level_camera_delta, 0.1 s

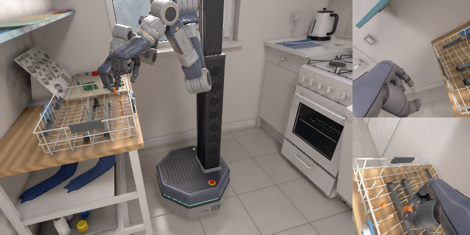R -291 344 878, 0 100 0, -60 0 -80, 1, tips 15 36 125, 16 59 126, 7 44 68, -10 41 61, -22 41 55. L -177 231 667, -17 98 -4, 86 17 49, 17, tips 15 -24 124, 15 -69 125, 6 -43 75, -10 -41 66, -21 -40 59. Base. Camera 1328, -3 50 87, 100 6 0

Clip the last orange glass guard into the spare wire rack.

R519500454500495500499t501505498i501494498m500500500r500500500l500500500 L500500500500500500499t500500500m500499501r500500500l500500500 B500500500
